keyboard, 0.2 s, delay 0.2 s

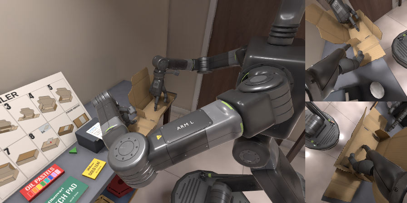R 64 526 846, 28 86 44, -45 52 -73, 4, tips 54 73 96, 27 144 95, 5 40 64, -10 37 59, -24 37 54. L -125 534 595, -1 100 -3, -35 -3 -94, 3, tips 57 -74 94, 27 -144 97, 5 -40 64, -10 -38 59, -21 -37 54. Base. Camera 1364, 1 55 84, 100 -1 0

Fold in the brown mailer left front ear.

R> x3 thumb 1 1 -1 index 0 0 1 L> d15 r2 s11 thumb -1 1 1
